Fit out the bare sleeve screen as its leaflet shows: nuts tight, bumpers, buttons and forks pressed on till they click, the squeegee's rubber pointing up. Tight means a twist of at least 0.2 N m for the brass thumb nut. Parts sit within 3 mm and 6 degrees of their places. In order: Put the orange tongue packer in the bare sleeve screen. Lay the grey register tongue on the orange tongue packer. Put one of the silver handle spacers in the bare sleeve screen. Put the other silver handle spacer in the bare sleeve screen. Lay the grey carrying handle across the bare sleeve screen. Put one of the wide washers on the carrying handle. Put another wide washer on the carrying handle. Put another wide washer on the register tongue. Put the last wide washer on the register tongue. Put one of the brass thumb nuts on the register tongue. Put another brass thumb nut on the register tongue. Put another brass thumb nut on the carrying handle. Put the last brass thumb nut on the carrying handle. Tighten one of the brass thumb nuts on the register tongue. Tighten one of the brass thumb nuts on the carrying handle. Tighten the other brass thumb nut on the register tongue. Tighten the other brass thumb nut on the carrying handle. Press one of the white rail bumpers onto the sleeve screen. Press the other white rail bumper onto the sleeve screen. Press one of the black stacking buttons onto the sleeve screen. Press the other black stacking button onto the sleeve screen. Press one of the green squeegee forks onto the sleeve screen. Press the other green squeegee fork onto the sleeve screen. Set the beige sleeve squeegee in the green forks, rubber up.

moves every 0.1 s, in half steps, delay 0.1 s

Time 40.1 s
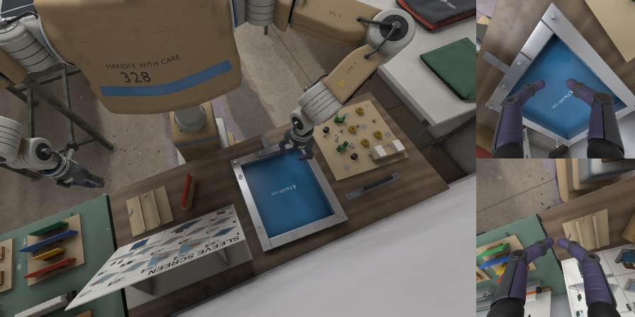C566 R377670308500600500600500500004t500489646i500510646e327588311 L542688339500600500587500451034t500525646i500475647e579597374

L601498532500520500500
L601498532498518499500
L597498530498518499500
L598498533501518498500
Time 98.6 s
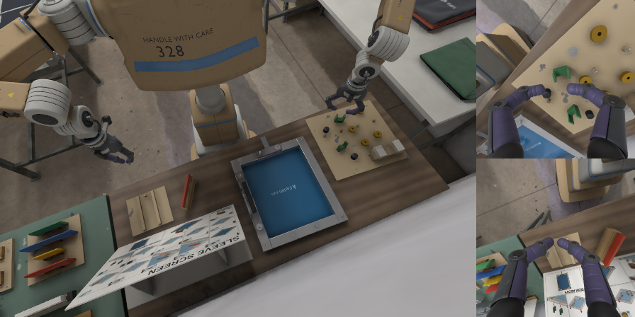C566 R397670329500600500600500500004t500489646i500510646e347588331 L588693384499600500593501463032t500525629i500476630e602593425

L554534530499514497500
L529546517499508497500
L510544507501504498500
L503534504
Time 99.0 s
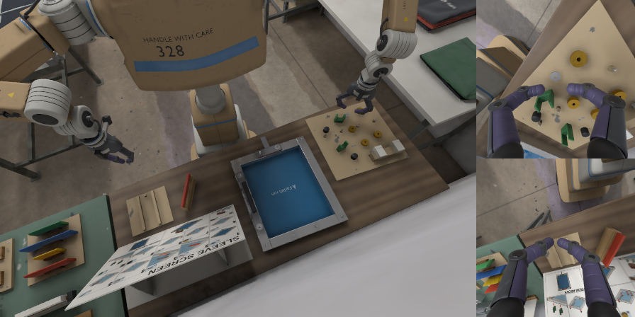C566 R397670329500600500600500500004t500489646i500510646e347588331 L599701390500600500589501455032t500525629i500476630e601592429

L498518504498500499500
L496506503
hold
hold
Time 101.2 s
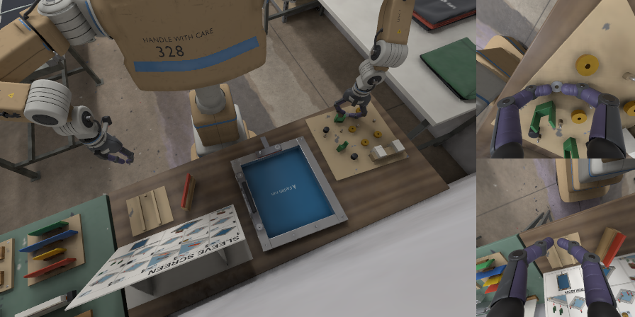C566 R397670329500600500600500500004t500489646i500510646e347589331 L598708390500600500589500454013t500517630i500487630e601596425

L484432496
L465434484500498500500
L441446471
L420462463502496501500
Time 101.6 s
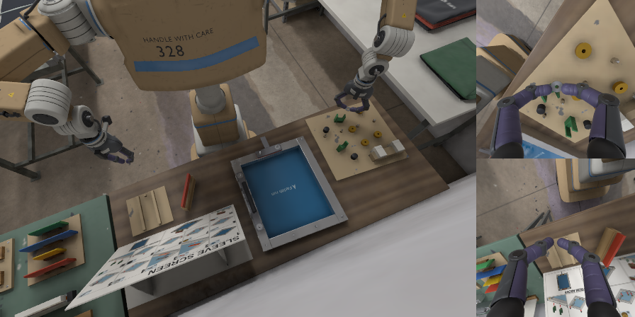C566 R397670329500600500600500500004t500489646i500510646e347588331 L591694387500600499589500455013t500517630i500487630e601592429

L409480457502494501500
L404492455500492500500
L402496454500492500500
L402498454502492501500
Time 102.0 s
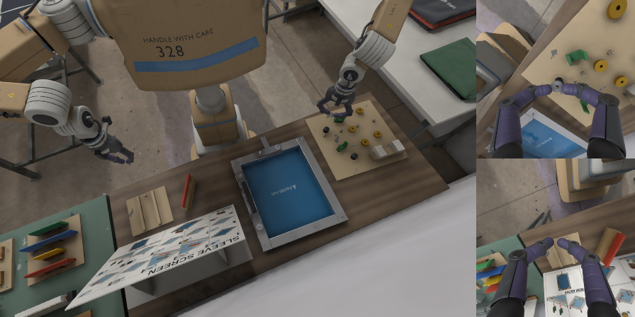C566 R397670329500600500600500500004t500489646i500510646e347588331 L571692377500600500592500460013t500517630i500487630e601600414

L401498453502492501500
L401498453500492500500
L400496455500492500500
L400498455500492500500
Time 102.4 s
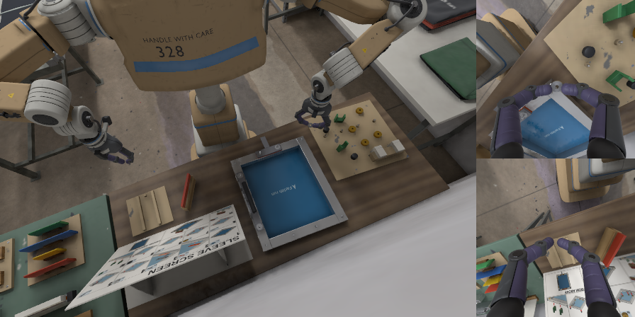C566 R397670329500600500600500500004t500489646i500510646e347588331 L552692367500600500594500465013t500517630i500487630e596607396

L401498455500492500500
L404496455500492500500
L404496455500492500500
L403500456500494500500
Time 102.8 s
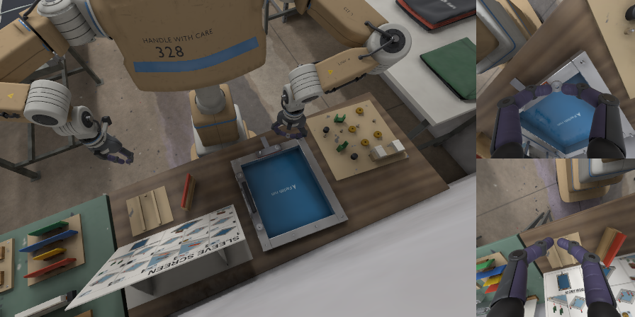C566 R396670329500600500600500500004t500489646i500510646e347588331 L528692355500600500596500471013t500517630i500487630e576609365

L407502458499494502500
L418506462499494502500
L434510470
L459516483
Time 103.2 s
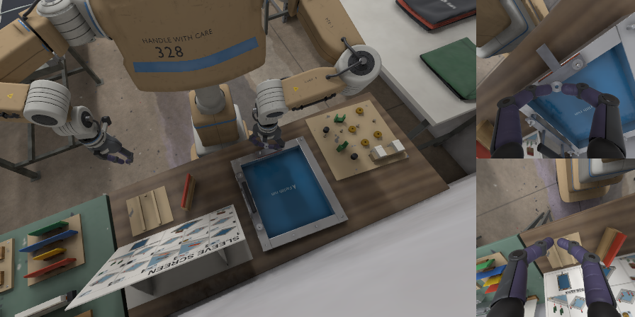C566 R396670329500600500600500500004t500489646i500510646e347588331 L510693347500600501597500475013t500517630i500487630e559611354

L482520495
L499516502
hold
hold
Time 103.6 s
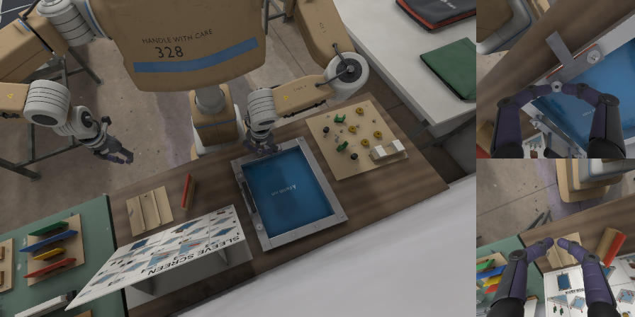C566 R396670329500600500600500500004t500489646i500510646e347588331 L508697346500600500597500475013t500517630i500487630e557613354

hold
hold
L501498503
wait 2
L501500503
L501504503
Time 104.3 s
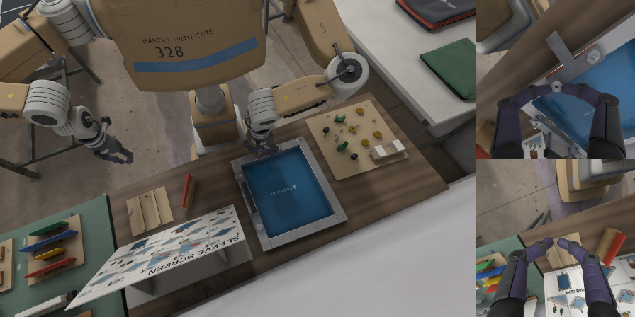C566 R396670329500600500600500500004t500489646i500510646e347588331 L508697346500600500597500475013t500517630i500487630e557613354

L500508504
L500510504
L501508503
L501508503
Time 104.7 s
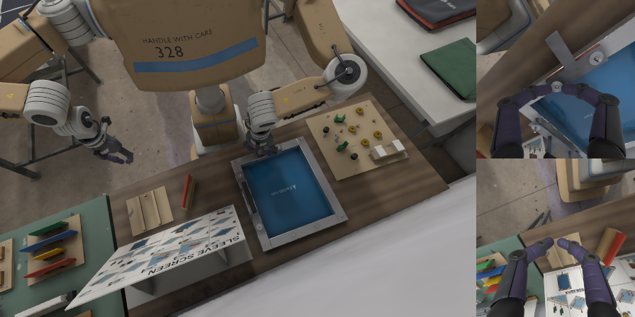C566 R396670329500600500600500500004t500489646i500510646e347588331 L508699346500600500597500475013t500517630i500487630e556615355

L501510503
L502510501
L502508501
L501504503
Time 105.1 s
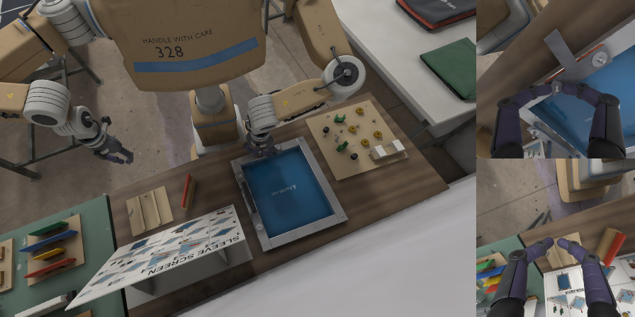C566 R396670329500600500600500500004t500489646i500510646e347588331 L508702346500600500597500475013t500516629i500487630e556616355

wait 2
Lt500497499i500505498
L501498503t500499500i500501500
Lt500502500i500498500
L501498503t500504500i500496500
L501492503t500510501i500488500
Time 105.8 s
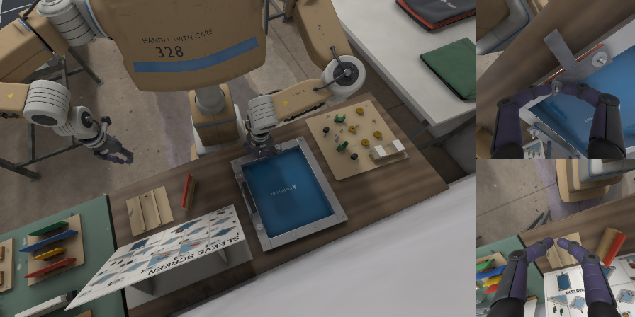C566 R396670329500600500600500500004t500489646i500510646e347588331 L508702346500600500597500475015t500518629i500486630e556616355

L503482504t500516502i500485501
L503472504t500510502
L501464503t500504501
L501466503t500499500
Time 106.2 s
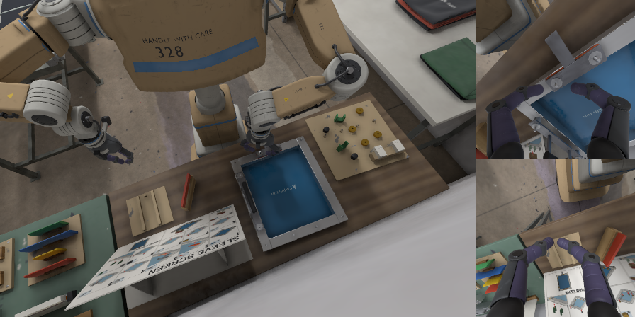C566 R396670329500600500600500500004t500489646i500510646e347588331 L508697346500600500597500475042t500531631i500472631e557613354

L501474503t500498499i500499500
L502484501
hold
hold
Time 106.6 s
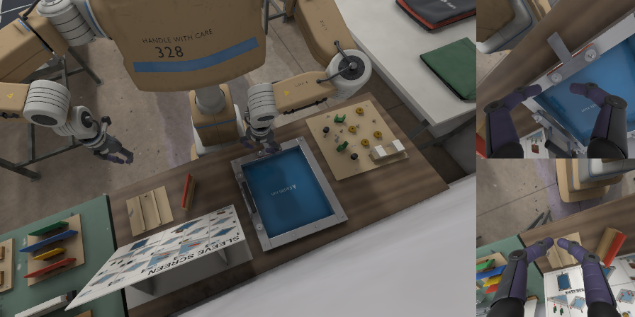C566 R396670329500600500600500500004t500489646i500510646e347588331 L508693346500600500597500475041t500529630i500472631e557611353

hold
Lt500501501i500499501
Lt500509508i500490509
Lt500525516i500474516
Lt500535515i500461515
Lt500533508i500465508
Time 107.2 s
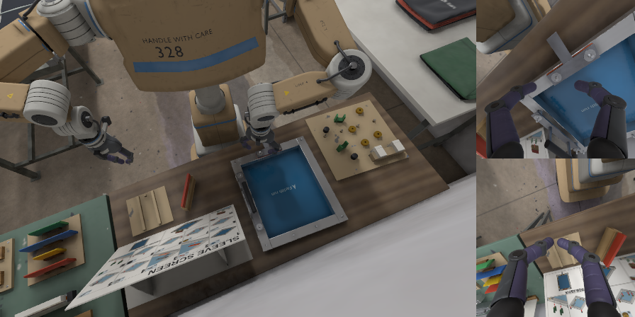C566 R396670329500600500600500500004t500489646i500510646e347588331 L508693346500600500597500475087t500551645i500448646e557611353

Lt500522501i500478501
Lt500512499
hold
hold
L504496505t500490500i500511500
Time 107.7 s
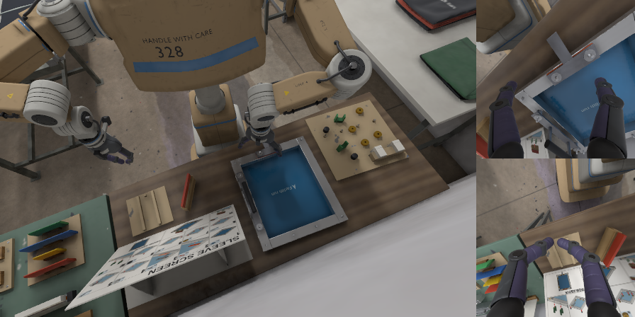C566 R396670329500600500600500500004t500489646i500510646e347588331 L508693346500600500597500475126t500575646i500426647e557611353

L511492508t500488500i500512500
L528490515t500489499i500511499
L558492528t500492499i500510499
L579494539t500494500i500511500
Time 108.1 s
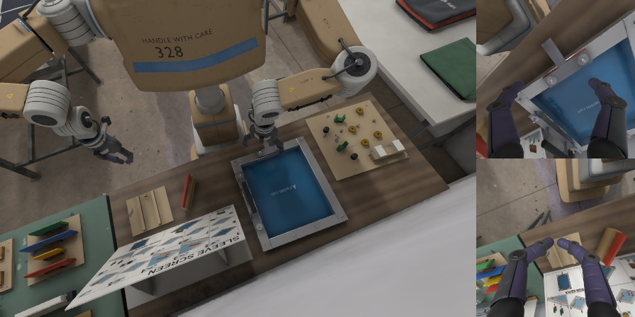C566 R396670329500600500600500500004t500489646i500510646e347588331 L514692349500600500597500475105t500561646i500440647e564610356

L590496544t500494500i500512500
L591498545t500494500i500512500
L592498544t500493500i500512500
L592498544t500493500i500512500
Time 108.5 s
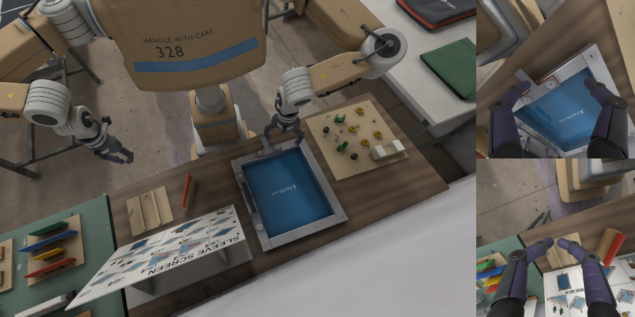C566 R396670329500600500600500500004t500489646i500510646e347588331 L531692357499600500597500475086t500555646i500452647e578609366

L591498545t500492500i500512500
L591498545t500492500i500512500
L591498543t500492500i500511500
L591498543t500492500i500505500
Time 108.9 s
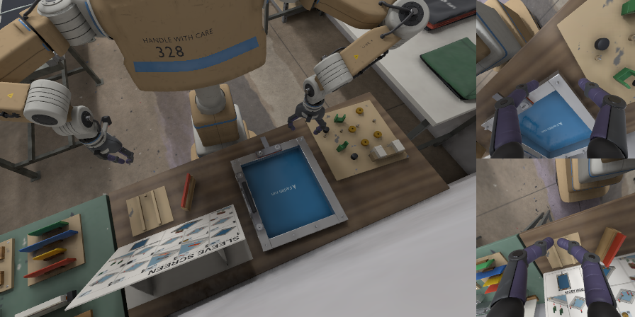C566 R397670329500600500600500500004t500489646i500510646e347588331 L554692367499600500597500475060t500544646i500467647e596604393

L588498543t500491500i500504500
L590498544t500488500
L590498544t500499500i500504500
L590496544t500496499i500510498
